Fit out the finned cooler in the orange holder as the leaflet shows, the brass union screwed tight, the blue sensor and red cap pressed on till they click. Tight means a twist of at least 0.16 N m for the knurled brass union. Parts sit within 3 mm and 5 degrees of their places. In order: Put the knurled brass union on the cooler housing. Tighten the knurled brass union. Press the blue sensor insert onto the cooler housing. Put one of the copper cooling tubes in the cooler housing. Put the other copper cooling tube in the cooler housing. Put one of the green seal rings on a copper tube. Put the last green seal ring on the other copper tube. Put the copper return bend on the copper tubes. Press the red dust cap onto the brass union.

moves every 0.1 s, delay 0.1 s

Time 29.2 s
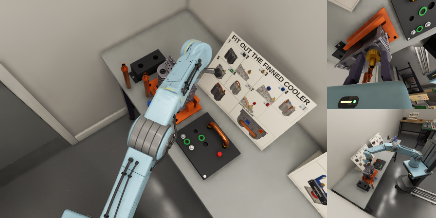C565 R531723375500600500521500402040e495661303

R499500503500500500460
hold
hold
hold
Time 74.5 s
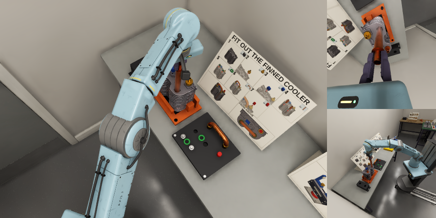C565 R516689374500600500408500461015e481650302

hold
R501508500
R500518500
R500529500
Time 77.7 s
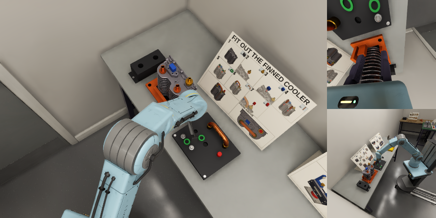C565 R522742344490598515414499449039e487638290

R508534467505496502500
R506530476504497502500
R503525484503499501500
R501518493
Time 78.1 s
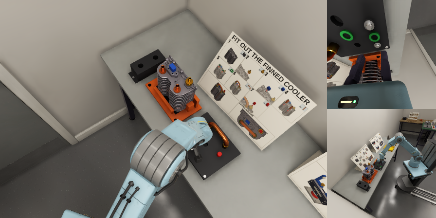C565 R526756332486597521417500445039e501640284

R500510498500500500500
hold
R500501500
hold
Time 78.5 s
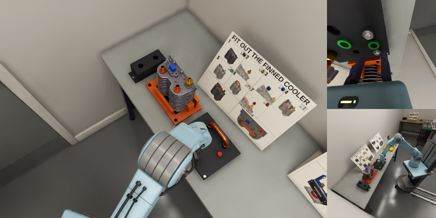C565 R526760331486597521417500445039e505643284

hold
R500503500
R501507500
R502512500e504508505
R502515500e506510506
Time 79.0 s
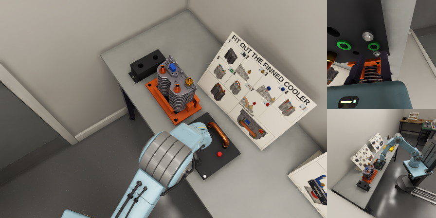C565 R526761330486597521417500445039e506644285

R501513500e506509504
R501508500500500500494e504506502
R501504500e502503501
Re501501500
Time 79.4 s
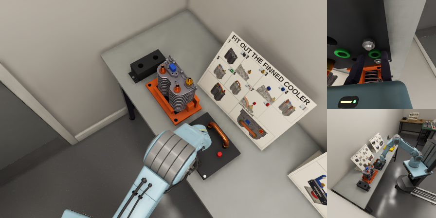C565 R526766330486597521417500445039e508648286

hold
hold
R500500500500500500467
hold
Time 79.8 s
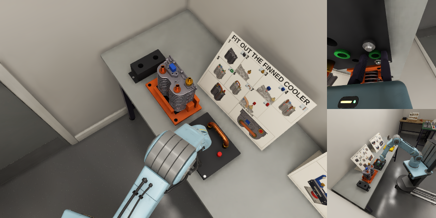C565 R527767331486597521417500445031e508648287

hold
hold
hold
hold
R500495500
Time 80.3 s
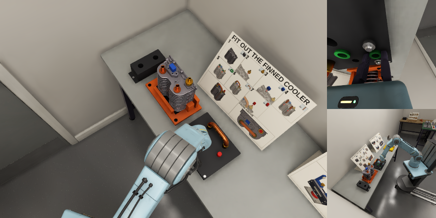C565 R527767331486597521417500445027e508648287

R500489501
R500480502500501500500
R498473504500503500500
R495472511498509500500
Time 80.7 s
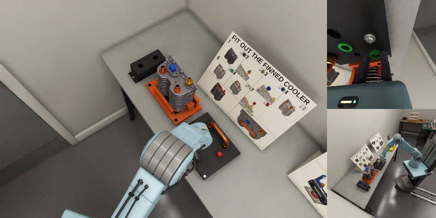C565 R527760331486597522416500446027e506645285

R492474518497514500500
R491476521497516500500
R491476521498517499500
R491477521498516499500
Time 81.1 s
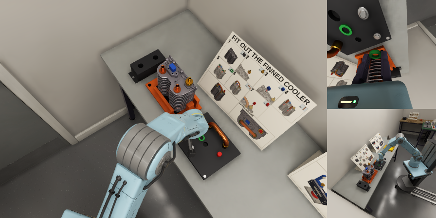C565 R523749338491597521406498465027e494639287

R491476521498516499500
R491476521498517499500
R491477521498517500500e469500510
R491477521498517500500
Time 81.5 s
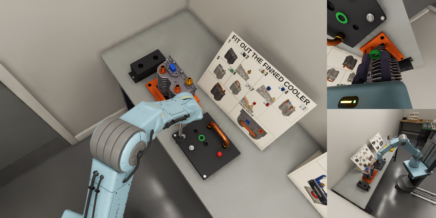C565 R519738348497598520401499490027e480637291

R491476521499517499500
R491476521500516499500
R491477521500516499500
R491477521499517499500
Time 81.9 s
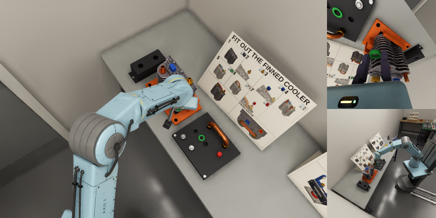C565 R515728357503598519401500515027e469637294

R491478522500517499500
R491480524501517499500
R491483525501517499500
R491486526501517499500
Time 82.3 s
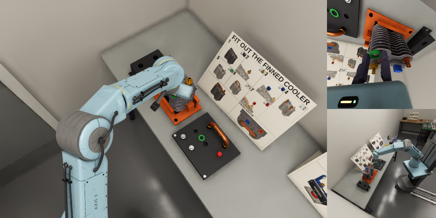C565 R511718367509598517409501541027e460640297

R491489528501517499500
R491492531501517499500
R491495533501517499500
R491499534502516499500
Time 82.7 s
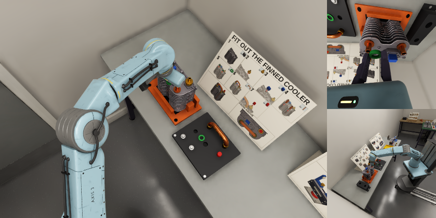C565 R507714379515598515422502563027e456648304

R491501535503516499500
R493503533503515499500
R493505531502513499500
R495507524502510499500
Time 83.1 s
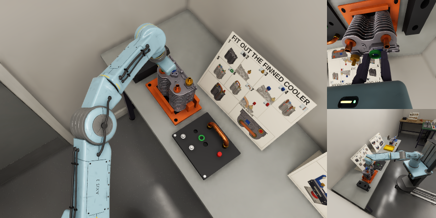C565 R504714394520597514439501579027e458663312

R497509514502506500500
R499507505
hold
hold
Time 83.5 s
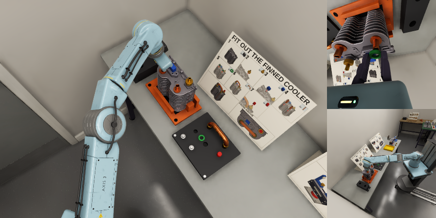C565 R502717399521597514446500584027e462673316

R500500500
hold
R500501500
R499503501500500499500
R499505501
R500507500
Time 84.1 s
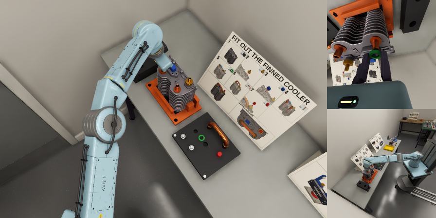C565 R502718399522597514446500584027e462673316

R500508500
R500510500
R500512500
R500513500
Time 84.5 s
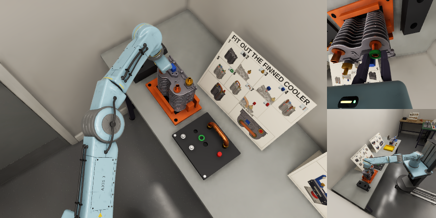C565 R502721400522596514446500584027e461674316

R500511500
R500508500
R500504500
R500502500
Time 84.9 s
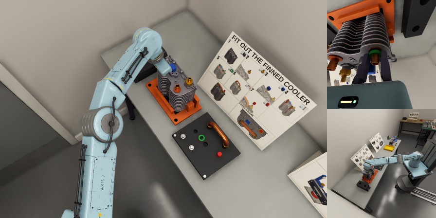C565 R502726400522596514446500584027e460675317

hold
hold
R499500501500500500510
R498500502500500500509
R499495502
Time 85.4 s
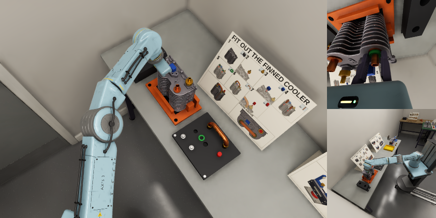C565 R502726400522596514445500584035e460676317

R501489501
R502479498
R505474494499500501500
R517477481498500503500e503480492
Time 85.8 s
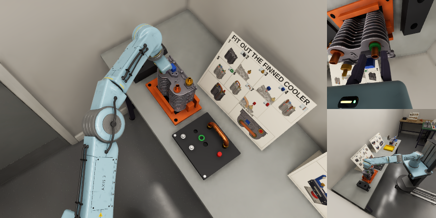C565 R502720399522596514446500584036e461674316

R529485468498501504504
R534490461497501504500
R532493461497500505500
R531500462497500504500
